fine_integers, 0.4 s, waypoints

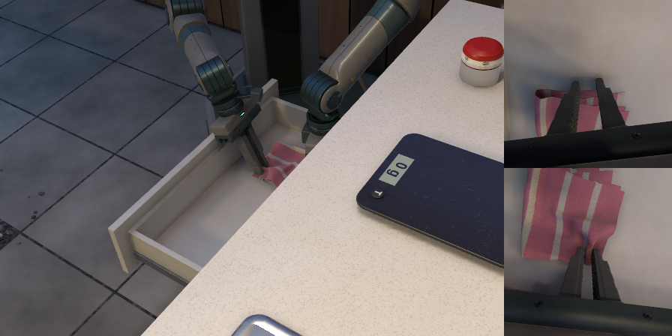R 520 -166 19, 23 29 -93, 76 -65 -1, 13. L 602 -29 13, 0 0 -100, 88 -48 0, 25. Camera 1648 -267 1076, -73 5 -68, 16 98 -9
52013,-16609,1920,-26652,-12251,-5033,1294,60245,-2893,1295,26981,16089,33,2530

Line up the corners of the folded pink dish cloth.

51688,-17013,1893,-26814,-12341,-4766,1294,60184,-2771,983,27000,16119,64,2534
